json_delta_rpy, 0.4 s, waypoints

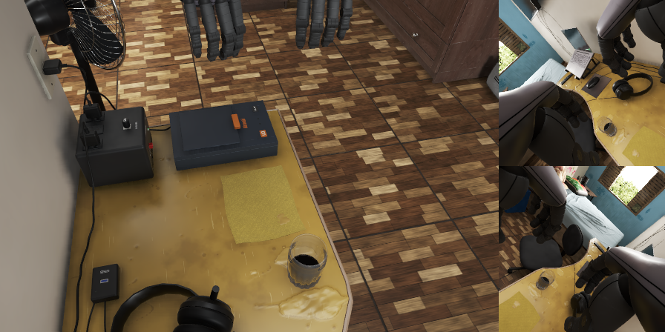R 740 -63 426, 2 1 -100, 96 28 2, 43, tips 15 18 124, 23 76 125, 5 76 125, -13 77 122, -34 77 109. L 739 71 425, 2 0 -100, -96 27 -2, 44, tips 15 -17 124, 23 -76 125, 5 -76 125, -13 -77 122, -34 -77 109. Base. Camera 1267 -136 733, -65 14 -74, 22 98 0

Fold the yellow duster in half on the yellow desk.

{"right": {"position": {"x": 0.0, "y": 0.1, "z": -100.0}, "thumb": {"thumb_x": 0.1, "thumb_y": -0.1, "thumb_z": 0.0}, "index": {"index_x": 0.2, "index_y": 1.0, "index_z": 0.2}, "middle": {"middle_x": 0.0, "middle_y": 0.8, "middle_z": 0.3}, "ring": {"ring_x": -0.3, "ring_y": -0.7, "ring_z": 0.0}, "little": {"little_x": 0.4, "little_y": -0.1, "little_z": 0.0}}, "left": {"position": {"x": -0.2, "y": 0.0, "z": -99.4}, "thumb": {"thumb_x": -0.5, "thumb_y": -0.6, "thumb_z": -0.4}, "index": {"index_x": -0.2, "index_y": -0.1, "index_z": 0.0}, "middle": {"middle_x": 0.0, "middle_y": -0.7, "middle_z": 0.1}, "ring": {"ring_x": -0.3, "ring_y": 0.2, "ring_z": 0.0}, "little": {"little_x": 0.2, "little_y": -0.8, "little_z": -0.1}}, "base": {"forward": 0.0, "left": -0.1, "turn_left": 0.0}}
